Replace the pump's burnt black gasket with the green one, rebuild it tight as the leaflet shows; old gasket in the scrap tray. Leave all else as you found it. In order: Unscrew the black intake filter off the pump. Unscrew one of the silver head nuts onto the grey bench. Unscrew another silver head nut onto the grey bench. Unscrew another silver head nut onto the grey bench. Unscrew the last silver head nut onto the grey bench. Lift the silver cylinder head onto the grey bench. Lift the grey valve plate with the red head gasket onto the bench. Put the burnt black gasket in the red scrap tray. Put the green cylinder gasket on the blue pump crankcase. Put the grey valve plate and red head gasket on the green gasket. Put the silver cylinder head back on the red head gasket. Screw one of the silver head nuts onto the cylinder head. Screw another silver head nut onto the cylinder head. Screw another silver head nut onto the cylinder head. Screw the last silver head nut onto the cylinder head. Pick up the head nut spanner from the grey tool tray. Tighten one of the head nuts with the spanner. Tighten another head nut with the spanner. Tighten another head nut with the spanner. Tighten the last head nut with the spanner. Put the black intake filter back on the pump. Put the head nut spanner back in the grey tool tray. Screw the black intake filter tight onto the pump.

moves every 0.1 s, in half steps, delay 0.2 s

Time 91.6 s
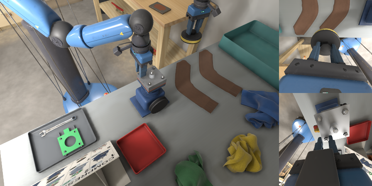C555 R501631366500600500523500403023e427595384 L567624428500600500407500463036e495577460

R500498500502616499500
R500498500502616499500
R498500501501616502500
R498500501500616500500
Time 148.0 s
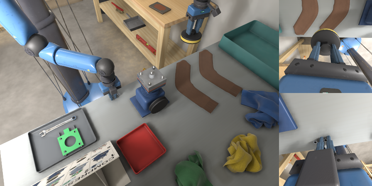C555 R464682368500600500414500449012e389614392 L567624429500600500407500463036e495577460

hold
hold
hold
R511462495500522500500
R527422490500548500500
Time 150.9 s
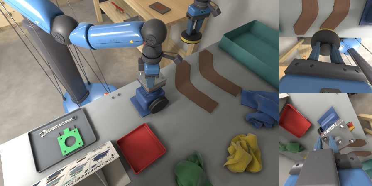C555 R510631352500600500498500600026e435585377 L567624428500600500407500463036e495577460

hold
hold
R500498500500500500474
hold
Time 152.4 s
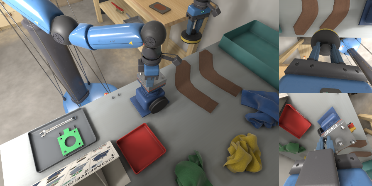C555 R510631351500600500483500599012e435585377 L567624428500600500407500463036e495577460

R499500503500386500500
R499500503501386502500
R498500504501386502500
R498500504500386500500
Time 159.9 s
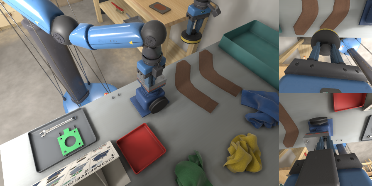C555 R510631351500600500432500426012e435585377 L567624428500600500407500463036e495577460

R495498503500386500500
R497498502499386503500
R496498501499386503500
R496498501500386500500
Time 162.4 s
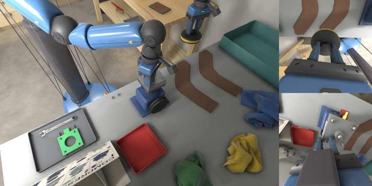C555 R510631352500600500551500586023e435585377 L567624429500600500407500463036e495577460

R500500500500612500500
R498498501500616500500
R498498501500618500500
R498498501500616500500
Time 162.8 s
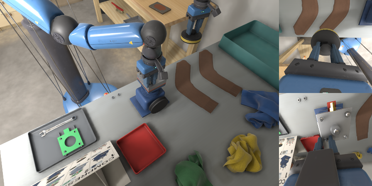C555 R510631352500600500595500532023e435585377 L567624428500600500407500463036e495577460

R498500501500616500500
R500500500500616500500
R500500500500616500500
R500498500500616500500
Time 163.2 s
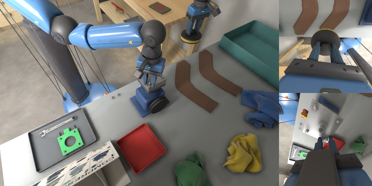C555 R510631352500600500584500446023e435585377 L567624429500600500407500463036e495577460

R498498501500616500500
R498498501500616500500
R498500501500616500500
R500500500500618500500
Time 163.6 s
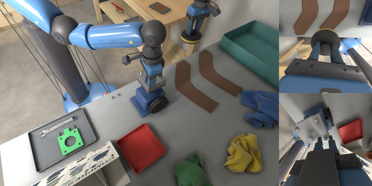C555 R510631352500600500510500401023e435585377 L567624428500600500407500463036e495577460

R499498498500618500500
R499498498502616499500
R500500500502616499500
R498500501500616500500
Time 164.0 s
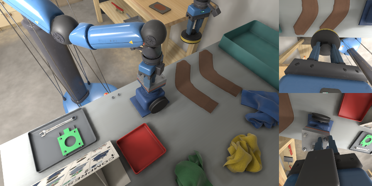C555 R510631352500600500428500430023e435585377 L567624428500600500407500463036e495577460

R498498501500616500500
R498498501500616500500
R500498500500616500500
R500500500500614500500
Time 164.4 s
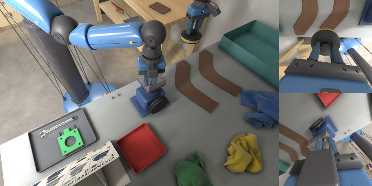C555 R510631352500600500401500513023e435585377 L567624428500600500407500463036e495577460

R500500500500600500500
R498500501500578500477
R498498501500544500500
R498498501500514500500
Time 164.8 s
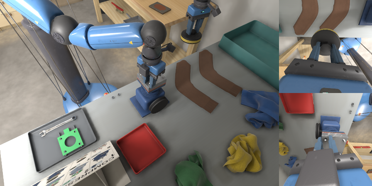C555 R510631352500600500440500580023e435585376 L567624428500600500407500463036e495577460

R500498500
hold
hold
R497500502500492500500
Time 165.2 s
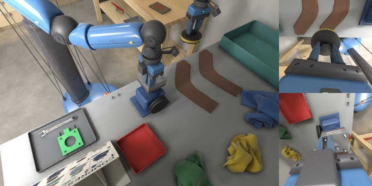C555 R510631351500600500451500587012e435585376 L567624428500600500407500463036e495577460

R497500502500452500500
R497500502500408500500
R498500504500390500500
R498500504500386500500
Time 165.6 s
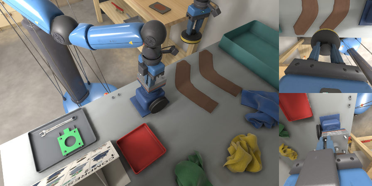C555 R510631351500600500430500572012e435585376 L567624428500600500407500463036e495577460

R498500504500384500500
R497500502500384500500
R497500502501386502500
R495500503499386503500
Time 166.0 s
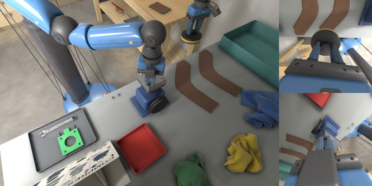C555 R510631351501600500400501493012e435585377 L567624428500600500407500463036e495577460

R495500503500386500500
R495500503501386502500
R495500503501386502500
R495500503501386502500
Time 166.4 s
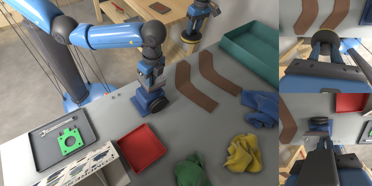C555 R511631351501600500441500419012e435585377 L568624428500600500407500463036e495577460

R495498503498384501500
R494498502498384501500
R494498502501386502500
R494498502501386502500
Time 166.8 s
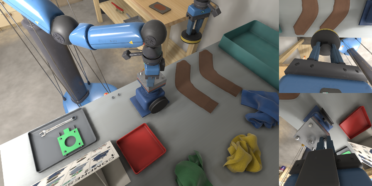C555 R511631352501600500524499403012e435585377 L568624428500600500407500463036e495577460

R496498501498386501500
R496498501498386501500
R496498501500384500500
R496498501500384500500
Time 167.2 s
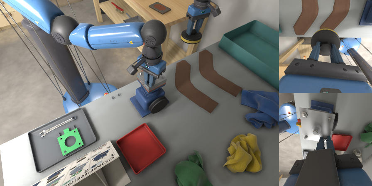C555 R510631352500600500590500456012e435585377 L568624428500600500407500463036e495577460

R496498501498386501500
R496498501498386501500
R497498499500386500500
R497498499501394502500
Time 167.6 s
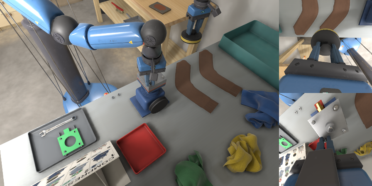C555 R510630352500600500591500541012e435585377 L568624428500600500407500463036e495577460

R497498499500434500500
R498500501500478500500
hold
hold
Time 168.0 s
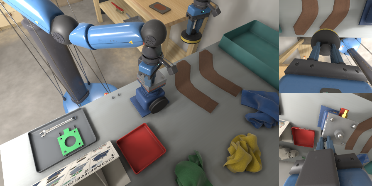C555 R510630352500600500551500586012e435585377 L567624428500600500407500463036e495577460

R498500501500500500511
hold
hold
hold
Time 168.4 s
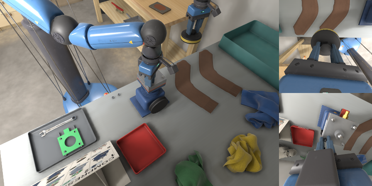C555 R510631352500600500550500586022e435585377 L567624428500600500407500463036e495577460

R497498499500528500500
R499498498500576500500
R500498500500606500500
R500498500500614500500
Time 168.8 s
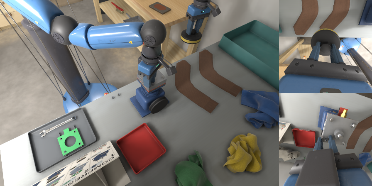C555 R510631352500600500572500569023e435585377 L567624429500600500407500463036e495577460

R500498500500616500500
R498498501500616500500
R498500501500616500500
R498500501500616500500
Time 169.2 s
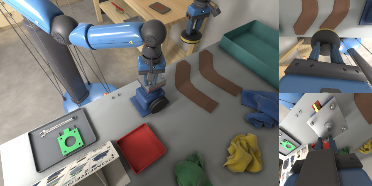C555 R510630352500600500599500488023e435585377 L567624428500600500407500463036e495577460

R500498500500618500500
R500498500500618500500
R500500500500616500500
R498500501500616500500
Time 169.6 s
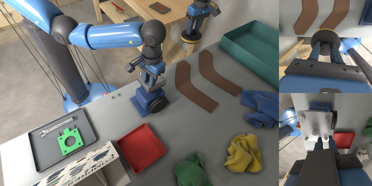C555 R510630352500600500552500414023e435585377 L567624428500600500407500463036e495577460

R498500501500616500500
R500498500500616500500
R500498500500616500500
R500498500500616500500
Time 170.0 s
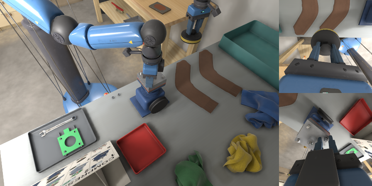C555 R510630352500600500466500406023e435585377 L567624428500600500407500463036e495577460

R498500501500616500500
R498500501500616500500
R497500499500618500500
R499498498499616498500
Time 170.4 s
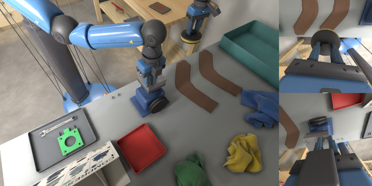C555 R510631352500600500405500468023e435585377 L567624428500600500407500463036e495577460

R500498500499616498500
R498500501500616500500
R498500501500608500500
R500498500500592500500
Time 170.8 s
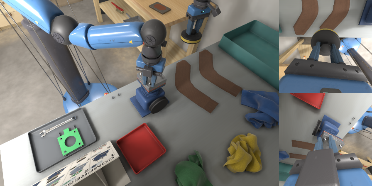C555 R510631352500600500416500554023e435585377 L567624428500600500407500463036e495577460

R500498500500562500477
R500498500500526500500
R498500501500506500500
hold
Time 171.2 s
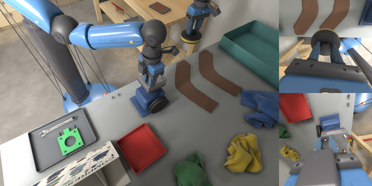C555 R510630352499600500451500587023e435585377 L567624428500600500407500463036e495577460

hold
hold
hold
hold
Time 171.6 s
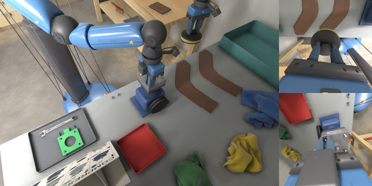C555 R510631351500600500451500587012e435585377 L567624428500600500407500463036e495577460

R498498501500474500500
R498498501500428500500
R498498504500396500500
R498498504500388500500
R498498504500386500500
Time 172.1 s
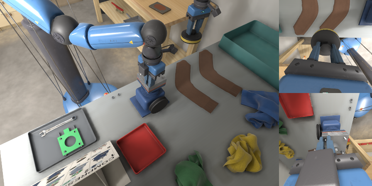C555 R510631351500600499423500564012e435585377 L567624428500600500407500463036e495577460

R498498504501386502500
R498498504501386502500
R495498503501386502500
R495498503501386502500
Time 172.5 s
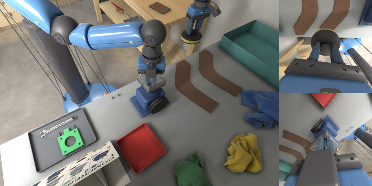C555 R510630351500600499402500483012e435585377 L567624428500600500407500463036e495577460

R495498503501386502500
R495498503501386502500
R495498503501386502500
R495498503501386502500
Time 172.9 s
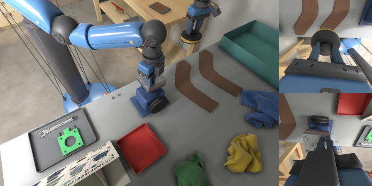C555 R511630351501600500450500413012e435585377 L568624428500600500407500463036e495577460

R495498503500386500500
R494498502500386500500
R494498502498386501500
R496498501498388501500
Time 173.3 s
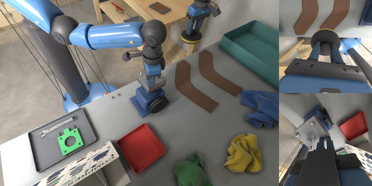C555 R511630352501600500535500406012e435585377 L568624428500600500407500463036e495577460

R496498501499386503500
R496498501499386503500
R496498501500388500500
R496498501500388500500
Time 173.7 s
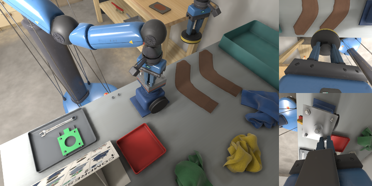C555 R510630352500600500594500466012e435585377 L567624429500600500407500463036e495577460

R496498501500386500500
R497498499500386500500
R497498499500386500500
R497498499500412500500
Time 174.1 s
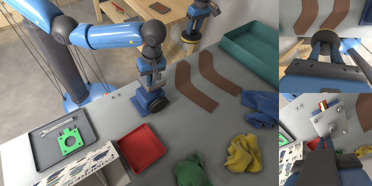C555 R510630352500600500586500550012e435585377 L567624428500600500407500463036e495577460

R497498499500460500500
R498498501500490500500
hold
hold
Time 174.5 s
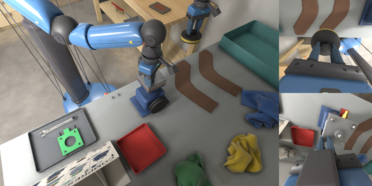C555 R510630352500600500551500586012e435585377 L567624428500600500407500463036e495577460

hold
R498498501500500500511
hold
hold
hold
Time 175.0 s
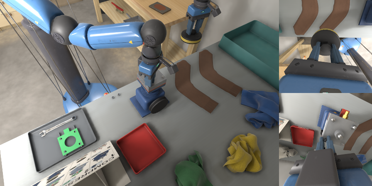C555 R510630352500600500550500586019e435585377 L567624428500600500407500463036e495577460

R498500501500510500500
R499500498500550500500
R499498498500594500500
R500498500500612500500
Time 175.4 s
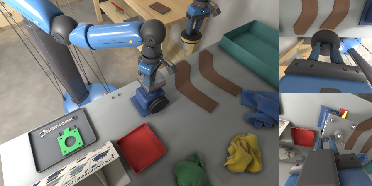C555 R510630352500600500564500577023e435585377 L567624429500600500407500463036e495577460

R498500501500616500500
R498500501500618500500
R500498500500616500500
R500498500500616500500
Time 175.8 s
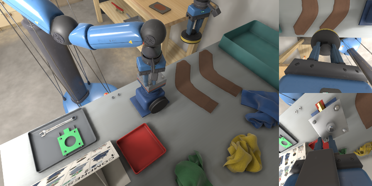C555 R510630352500600500600500499023e435585377 L567624428500600500407500463036e495577460

R500498500500616500500
R498500501500616500500
R498500501500616500500
R498500501500616500500
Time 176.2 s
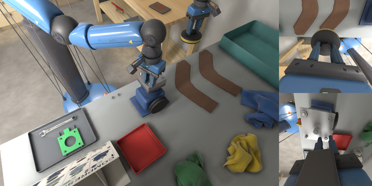C555 R510630352500600500561500421023e435585377 L567624428500600500407500463036e495577460

R500498500500616500500
R500498500500616500500
R500498500502618499500
R498500501502618499500
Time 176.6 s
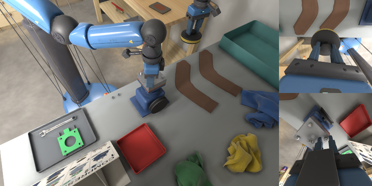C555 R510630352500600500477500403023e435585377 L567624428500600500407500463036e495577460

R497500499500616500500
R499500498500616500500
R500498500500610500500
R498498501500582500500
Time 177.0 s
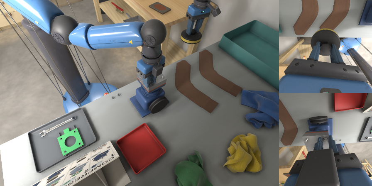C555 R510630352500600500409500458023e435585377 L567624428500600500407500463036e495577460

R498498501500550500477
R500500500500524500500
hold
hold
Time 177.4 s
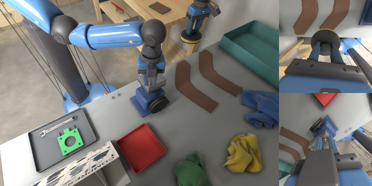C555 R510630352500600500400500501023e435585376 L567624428500600500407500463036e495577460

R496498501500500500500
hold
R497498502500492500500
R497498502500454500500
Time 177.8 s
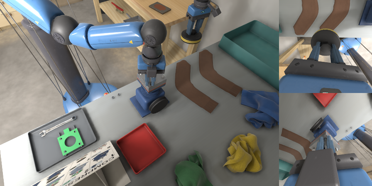C555 R510630352500600500400500501012e435585377 L568624428500600500407500463036e495577460

R497498502500414500500
R496498501500396500500
R496498501499390503500
R496498501498390501500
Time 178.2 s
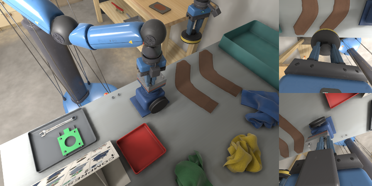C555 R510630352501600500414501449012e435585377 L568624428500600500407500463036e495577460

R497498502500392500500
R497498502501392502500
R497498502501390502500
R497498502500390500500
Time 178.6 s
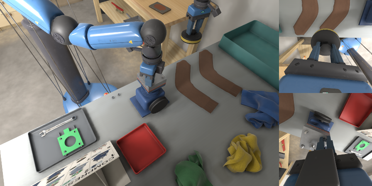C555 R510630351500600500479500402012e435585377 L567624428500600500407500463036e495577460

R497498502500392500500
R497498502500392500500
R497498502500390500500
R497498502498390501500
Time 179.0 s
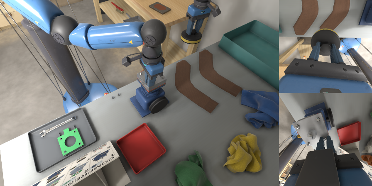C555 R510630351500600500558500418012e435585376 L568624428500600500407500463036e495577460

R497498502498392501500
R497498502500392500500
R497498502500390500500
R497498502500390500500
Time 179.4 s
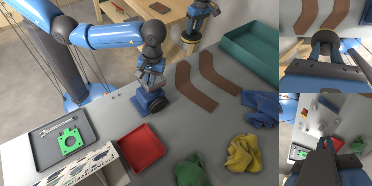C555 R510630351500600500599500487012e435585377 L568624428500600500407500463036e495577460

R497498502501392502500
R497496502501392502500
R497494502500398500500
R497494502500436500500
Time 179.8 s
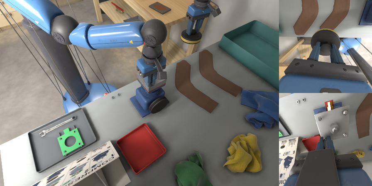C555 R510630351500600500576500565012e435585376 L568624428500600500407500463036e495577460

hold
hold
R497498502500500500500
hold
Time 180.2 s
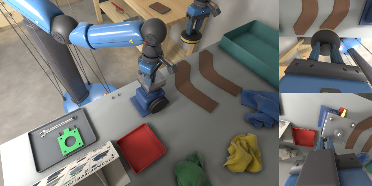C555 R510629352500600500555500583012e435585376 L567624428500600500407500463036e495577460

hold
R497484502
R492470503500506500500
R473472506500532500500
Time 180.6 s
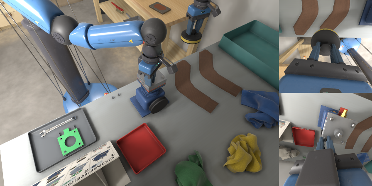C555 R510628352500600500555500583012e435585377 L568624428500600500407500463036e495577460

R450486511500560500500
R438498515499580491500
R435508514499590484500
R437522513503596486500
